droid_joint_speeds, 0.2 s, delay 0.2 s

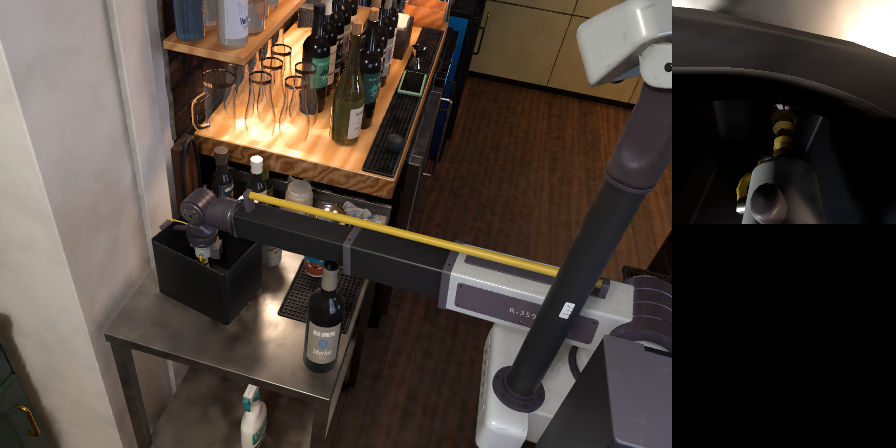R joints -82 83 174 235 0 -83 -20, 178 872 42, 0 0 -100, 98 20 0, 0. Torso joints 680. Camera -696 399 1046, 75 15 -65, 27 -96 9

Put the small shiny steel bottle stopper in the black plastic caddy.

[0.00, -0.01, 0.000, 0.000, 0.00, 0.01, 0.00, 1.00, 0.000]
